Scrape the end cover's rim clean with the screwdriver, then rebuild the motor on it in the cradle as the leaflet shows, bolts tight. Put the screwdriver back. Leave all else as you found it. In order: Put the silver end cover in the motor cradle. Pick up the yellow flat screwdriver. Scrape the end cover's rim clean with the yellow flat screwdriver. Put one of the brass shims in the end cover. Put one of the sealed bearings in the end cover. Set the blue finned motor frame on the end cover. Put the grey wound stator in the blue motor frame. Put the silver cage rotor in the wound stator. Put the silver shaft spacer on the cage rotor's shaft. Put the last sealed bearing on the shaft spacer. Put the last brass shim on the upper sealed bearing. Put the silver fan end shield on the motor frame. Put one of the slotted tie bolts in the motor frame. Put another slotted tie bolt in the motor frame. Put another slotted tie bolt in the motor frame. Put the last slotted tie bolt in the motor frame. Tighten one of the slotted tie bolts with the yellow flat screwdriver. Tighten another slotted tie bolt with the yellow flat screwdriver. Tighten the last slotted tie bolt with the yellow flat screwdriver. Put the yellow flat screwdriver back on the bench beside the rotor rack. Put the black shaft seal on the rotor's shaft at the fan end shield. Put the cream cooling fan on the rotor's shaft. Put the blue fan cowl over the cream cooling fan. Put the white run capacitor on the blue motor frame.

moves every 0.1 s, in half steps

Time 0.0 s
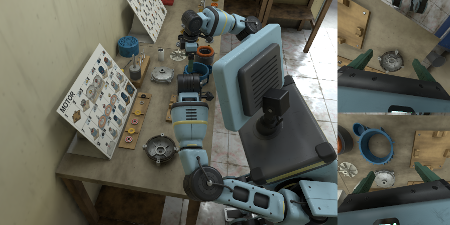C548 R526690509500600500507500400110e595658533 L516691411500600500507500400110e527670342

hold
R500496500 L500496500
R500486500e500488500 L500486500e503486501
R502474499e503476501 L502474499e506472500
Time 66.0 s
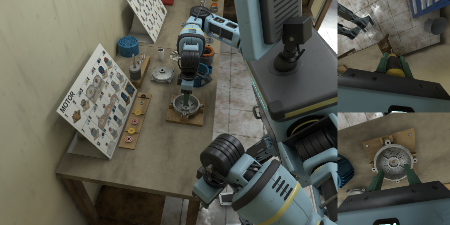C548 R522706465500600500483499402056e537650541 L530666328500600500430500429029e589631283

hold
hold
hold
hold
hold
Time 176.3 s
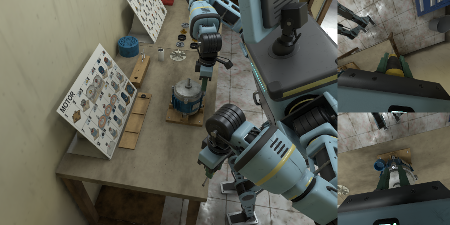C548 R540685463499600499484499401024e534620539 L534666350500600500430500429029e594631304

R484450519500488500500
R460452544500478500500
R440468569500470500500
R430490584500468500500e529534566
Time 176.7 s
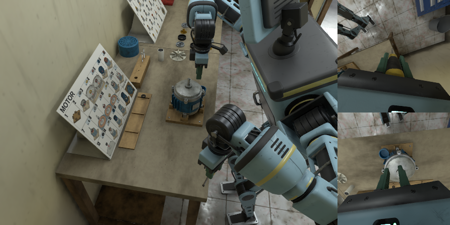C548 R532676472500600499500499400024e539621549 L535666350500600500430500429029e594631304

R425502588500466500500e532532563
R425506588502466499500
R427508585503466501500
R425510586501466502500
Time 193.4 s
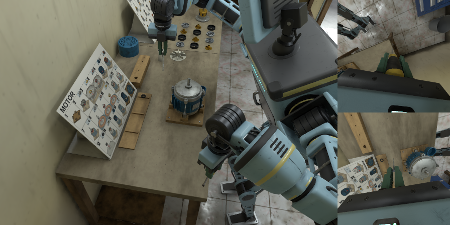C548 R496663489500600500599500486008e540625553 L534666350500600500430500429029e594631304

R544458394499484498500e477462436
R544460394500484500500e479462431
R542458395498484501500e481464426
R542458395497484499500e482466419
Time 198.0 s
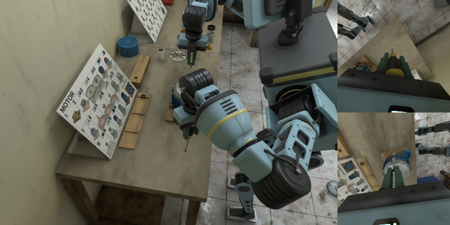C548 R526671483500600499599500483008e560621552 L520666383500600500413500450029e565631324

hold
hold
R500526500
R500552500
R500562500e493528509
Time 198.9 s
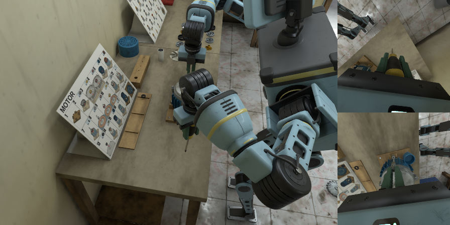C548 R526686483500600499599499483008e557628553 L520666383500600500413500450029e565631324

hold
R500500500
hold
hold
R500500500500500500516
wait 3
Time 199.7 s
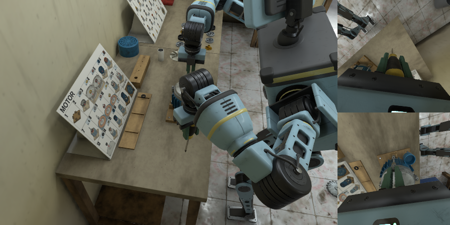C548 R526686483500600499599500483008e557628553 L520666384500600500413500450029e565631324

hold
hold
hold
hold
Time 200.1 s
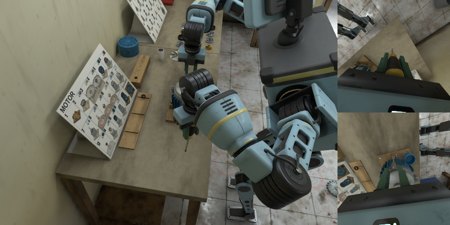C548 R526686483500600499599499483024e557628553 L520666384500600500413500450029e565631324

R501486502 L500492511500488500500
R501464504500504500500 L498476533497468499500
R507448523500512500500 L496460560497446499500
R519446557500520500500e539470545 L494448582497424499500
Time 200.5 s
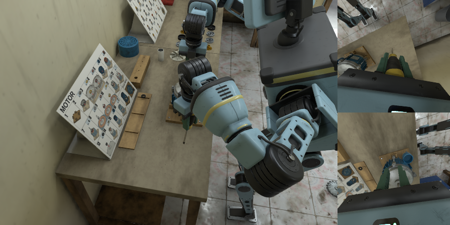C548 R527678486500600499597500477024e559625555 L519660392501600499433500426029e561626329

R528460586500524500500e554480571 L494446599497410497500e458424577
R535480602500526500500e563498582 L497452611496404495500e460422589
R535494609499528498500e570508584 L495462616496402495500e465430596
R535498609499528498500e575514580 L493474617499402496500e470440598
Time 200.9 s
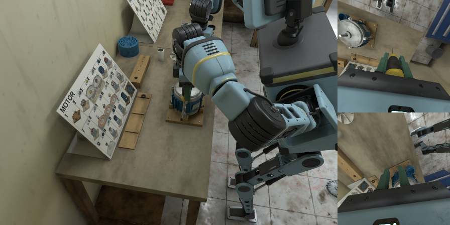C548 R534674509500600499591499458024e573624572 L517650417506600497499497400029e551610348

R534496607502528499500e578516572 L493482617499404496500e479446597
R535496604502528499500e580520565 L493488617500404496500e483456597
R535496602502528499500e581524558 L493494617502406495500e476480591
R535498602502526499500e581526552 L491498618503406497500e475492588
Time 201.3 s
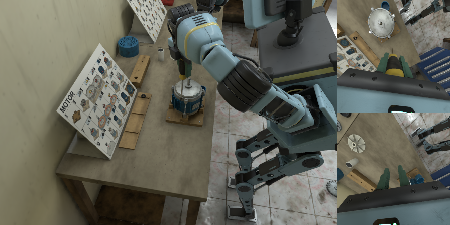C548 R542673532500600499579500439024e591628587 L515648442510600503566496425029e546601370

R534496601502526499500e581528545 L489500618503406497500e469508584
R534496596500526500500e578530538 L490502616505410496500e465526579
R531498587500522500500e569528528 L490510599506420498500e473524567
R523500568502516499500 L491518570504436499500e489510548
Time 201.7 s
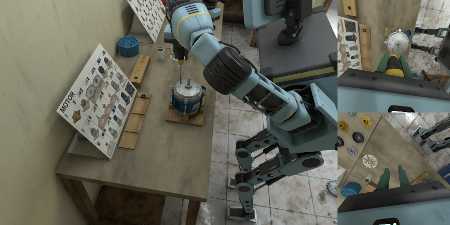C548 R548672552500600499567499426024e608635596 L514649465507599511598495479029e540604387

R515498543502512499500 L495518541504456499500e499500524
R507500519 L497516514502480499500
L498504501
hold
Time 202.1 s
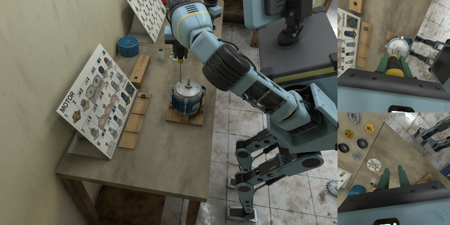C548 R550672556500600500564500424024e612637597 L513652469506599513600495492029e539604391

hold
hold
L484504502499494503500
L470508506500486504500
L468518506500482504500
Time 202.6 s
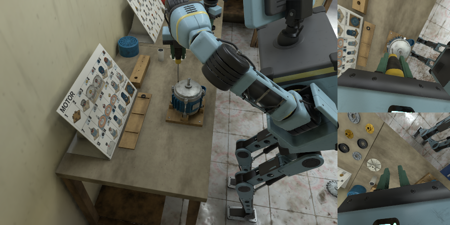C548 R550673556500600500565500424024e612637597 L510653469504599513600496497029e539604392

L472524505498484505500
L484524502
L496522501501504502500
L504514500500548500500
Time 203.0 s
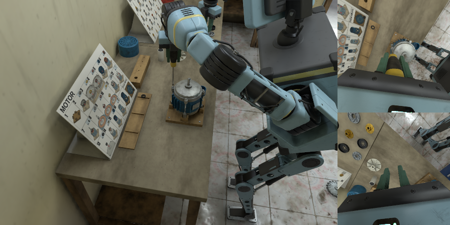C548 R550672556500600500565500424024e612637597 L506657470501599512600499503029e538606393

L506510500500594500500e481530506
L506510498499614498500e480534510
L505510496499618498500e482532514
L504510494500618500500e483532516
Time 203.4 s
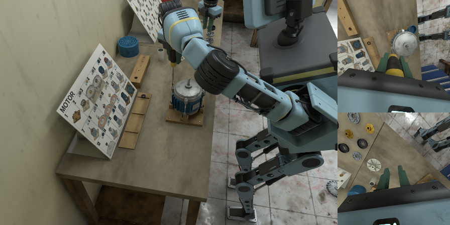C548 R550673556500600500565500424024e612637597 L507657470509599507573498432029e534612396

L501510493500618500500e486528519
L501510493500618500500e488526518
L499510492500618500500e490522517
L497510493500620500500e492522512
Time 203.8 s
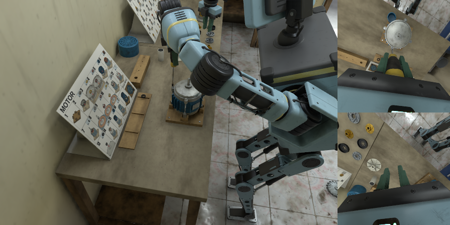C548 R550672556500600500565500424024e612636597 L508657469511599497493498400029e532617400

L495510493500620500500e494514513
L493510494500618500500e494516507
L492512497499618498500e494516507
L490512497500618500500e494514500
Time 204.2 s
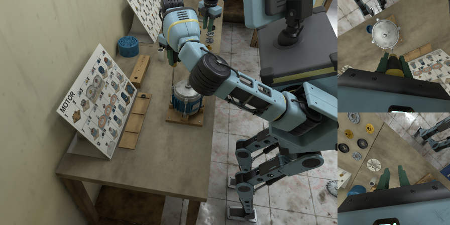C548 R550673556500600500565500424024e612637597 L507657468505599489418498443029e531619403

L491512499500618500500e493514494
L490512502500618500500e493514492
L491512504500620500500e492516486
L491512504501618497500e491516484
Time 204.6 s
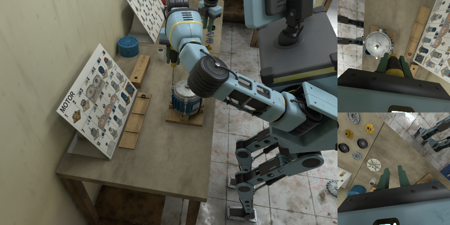C548 R550672556500600500565500424024e612637597 L506657467494599489404498528029e530621401

L491512506501618497500e492516480
L494512507502620499500e491516478
L495512509500620500500
L497512510500618500500
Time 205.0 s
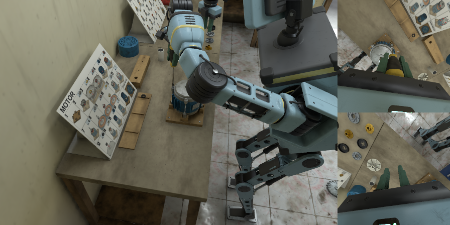C548 R550673556500600500565500424024e612637597 L505657468488599497461498592029e529624398

L497512510501618497500e490526480
L499512509501616497500e491520484
L501512508502614499500e491522484
L505512507500614500500
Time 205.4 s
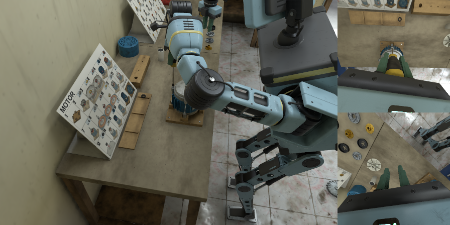C548 R550672556500600500565500424024e612636597 L505658469490599507546499589029e527627395

L505512507500610500500
L501512504501574497500
L499512503501530497500
hold
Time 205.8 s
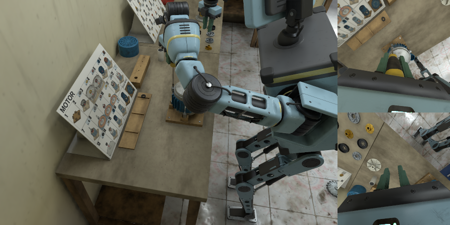C548 R550672556500600500565500424024e612636597 L505658470495599511585499553029e526631395

hold
L500500500
L500490500502494499500e505484496
L497488499502454499500e512464491
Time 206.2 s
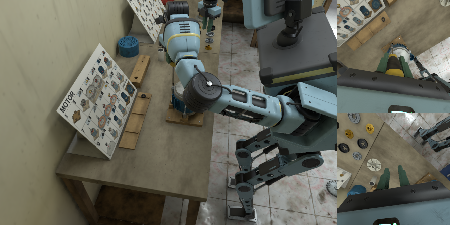C548 R550673556500600500565500424024e612637597 L505657470494599511581498558029e526630394

L496492495500410500500e512464497
L496496495500394500500e507480506
L496502495500394500500
L497500493500392500500
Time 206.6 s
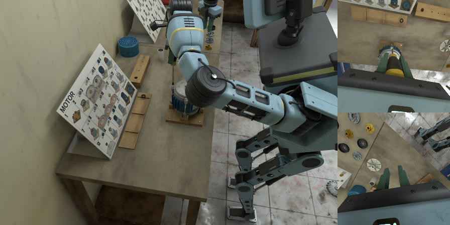C548 R550672556500600500565500424024e612637597 L505656469488599504516498599029e528624395

L499500492500386500500e509478516
L501500493500384500500e511476517
L504500494500384500500
L506502493499384498500e507488519
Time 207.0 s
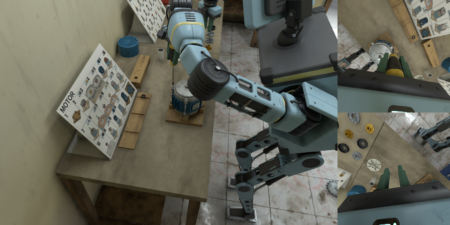C548 R550673556500600500565500424024e612637597 L506656468490599494434498575029e530620398

L506498493500384500500e509482518
L507500495500384500500e509484516
L507500497500384500500e506490515
L506500500500382500500e504494511
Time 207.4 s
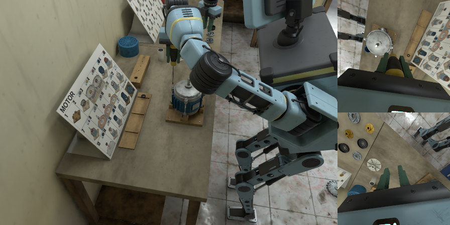C548 R550672556500600500565500424024e612637597 L506656467498599488400498496029e532617402

L507500501500382500500
L508500503500384500500e507488501
L506500504502384499500
L504500505502384499500
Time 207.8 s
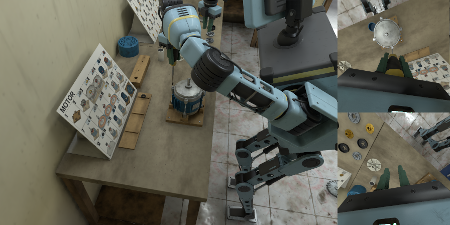C548 R550672556500600500565500424024e612636597 L507656468508599492441498420029e533615403

L504500505500384500500e506486489
L503498507500384500500
L501498508500384500500e509482484
L499500507500384500500e512478480
